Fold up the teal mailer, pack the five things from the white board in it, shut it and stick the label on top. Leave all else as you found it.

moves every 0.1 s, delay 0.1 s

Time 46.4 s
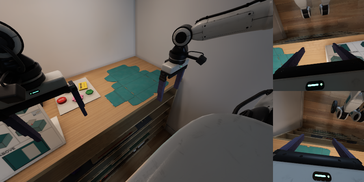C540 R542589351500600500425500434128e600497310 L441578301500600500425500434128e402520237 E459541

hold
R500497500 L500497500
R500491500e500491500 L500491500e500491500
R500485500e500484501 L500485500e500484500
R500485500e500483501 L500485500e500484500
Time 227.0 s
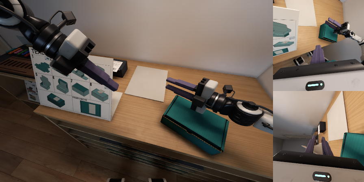C549 R537584339431520570510598482028e636554240 L485564312563578499576439477000e380513270 E500549

Re501493503
hold
Re501491505
Re501489506
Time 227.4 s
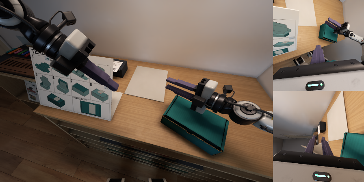C549 R537584339431520570509598482028e636551242 L485564312563578499576439477000e380513270 E500549

Re501489505
Re501489505
hold
hold
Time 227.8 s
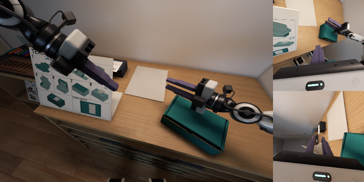C549 R537584339431520570509598482028e637547244 L485564312563578499576439477000e380513270 E500549

hold
hold
R484501511
R468503521501501500500
R460505527501501499500
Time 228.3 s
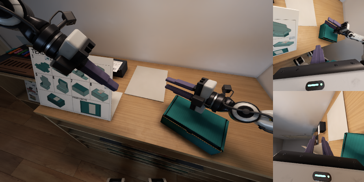C548 R535584341431519570509598482028e636547248 L485564312563578499576439477000e380513271 E500549

R458506529501501498500e473501555
R455505531501501498500e467498556
R454505532501501498500
R454506531501501499500
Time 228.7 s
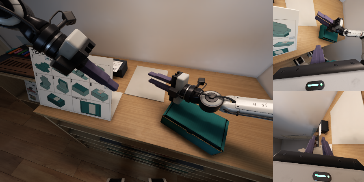C548 R516586354432519571511598484028e624548271 L485564312563578500576439477000e380513270 E500549

R454505531501502499500
R453505531501502499500
R453506531501501499500e451504532
R456509527e453506525
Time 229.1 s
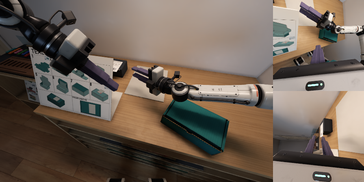C549 R496588367433519572512598485028e605551289 L485564312563578499576439477000e380513270 E500549

R461513521500501500500e458511517
R466518515e462517511
R468521513e463519507
R476517509
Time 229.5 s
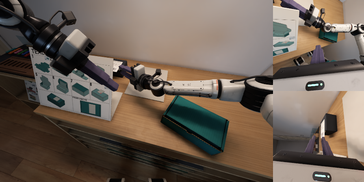C549 R478594377434519573513598486028e586555298 L485564312563578499576439477000e380513270 E500549

R489508504
hold
hold
hold
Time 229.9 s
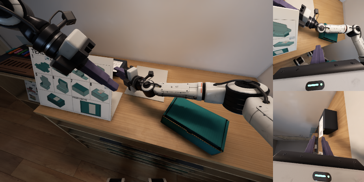C549 R472598380434519573513598486028e579559299 L485564312563578499576439477000e380513270 E500549

hold
R493508505
R485515510500499500500
R484515513
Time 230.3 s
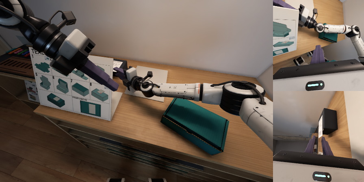C548 R470600381434519573513598486028e577561299 L485564312563578499576439477000e380513270 E500549

R487510516
R489506517
R491504516
R495502510
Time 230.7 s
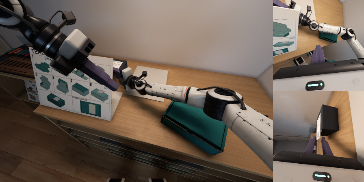C549 R464604388433519572513598486028e567567298 L485564312563578499576439477000e380513270 E500549

hold
hold
R500500500500500500472
hold
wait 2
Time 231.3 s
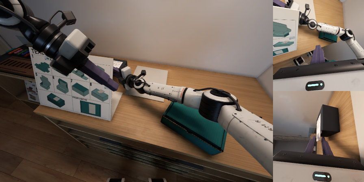C549 R463605390433519572513598486028e564568297 L485564312563578499576439477000e380513270 E500549

hold
hold
R500500499
R501492498
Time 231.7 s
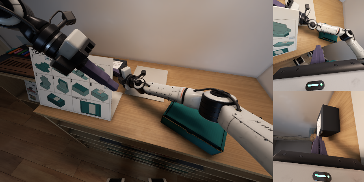C548 R463604390433519572512598486002e564568297 L485564312563578499576439477000e380513270 E500549

R503483495500500499500
R510474492
R516469490e527465509
R519467489e529464506
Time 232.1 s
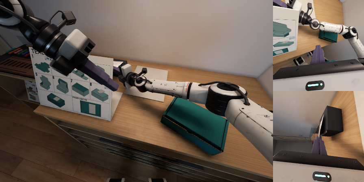C549 R465598388434519573513598486000e569561300 L485564312563578499576439477000e380513270 E500549

R519468489e527467503
R512480493e517478501
R504492498
hold
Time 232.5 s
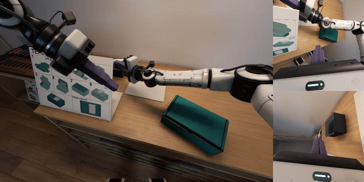C548 R472586383434519572513598486000e580548302 L485564312563578499576439477000e380513270 E500549

hold
R500500500
hold
R500500500 B499500497
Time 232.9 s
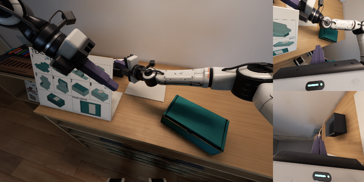C549 R472585383434519572513598486000e580547302 L485563312563578499576439477000e380513270 E500549

B498500487
B495500473
R502500500 L501500500 B492500459
B490500448
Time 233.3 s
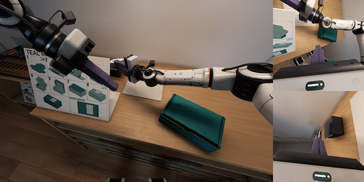C549 R472585383434519572513598486000e580547301 L485563312563578499576439477000e380513270 E500549

L501500500 B489501439
R501500500 L501500500 B487501432
B486501428
B486501427
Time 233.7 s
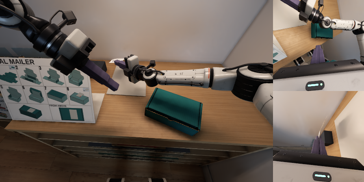C549 R473585383434519572513598486000e580547301 L485564312563578499576439477000e381513270 E500549

B487501429
B488501434
B489501442
B491500452
